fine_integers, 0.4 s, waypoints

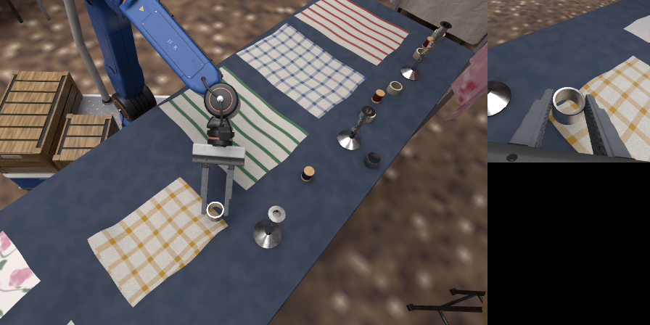R 628 -686 72, -7 -82 -56, -100 9 0, 45. Camera 639 -957 791, 8 49 -87, 100 -4 7
62777,-68556,7212,15449,-16970,8228,4499

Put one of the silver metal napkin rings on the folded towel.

49746,-75539,6279,15461,-16964,8230,3515
